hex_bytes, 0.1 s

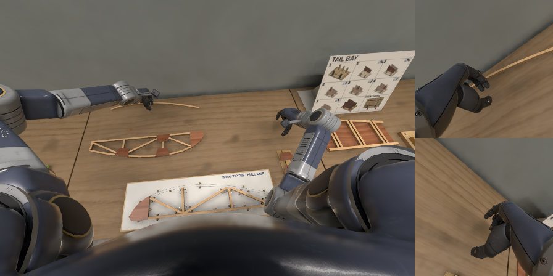R 347 627 382, 0 100 0, -10 0 99, 52, tips 15 1 125, 15 93 125, 6 43 74, -10 40 66, -21 39 60. L -298 622 499, 0 100 -1, 10 -1 -100, 18, tips 15 -30 124, 24 -63 125, 6 -63 125, -10 -40 66, -21 -39 59. Base. Head -6 63. Camera 718, 0 89 45, 100 0 0

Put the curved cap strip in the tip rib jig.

8097F97F98008008007558008008008008008008008008008008008008008008007F78067FD800800800D0980080080080080080080080080080080080080080080083B796801800800
